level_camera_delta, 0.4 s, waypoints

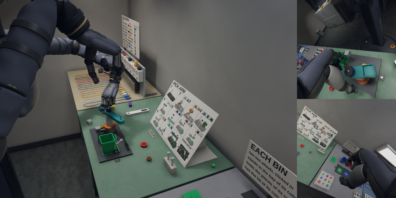R -110 231 561, 0 100 0, 93 0 37, 23, tips 14 21 124, 15 74 125, 6 43 74, -10 40 66, -21 39 59. L -212 618 1076, 0 100 1, 37 -1 93, 60, tips 15 4 125, 15 -99 125, 6 -44 74, -10 -40 66, -22 -39 60. Base. Camera 788, 1 47 88, 100 -1 0

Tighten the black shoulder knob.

R500500500500500500501t500500500i500500500m500500499r500500500l500500500 L500497499499420500477t500484500i500519500m500500500r500500500l500500500 B500500500
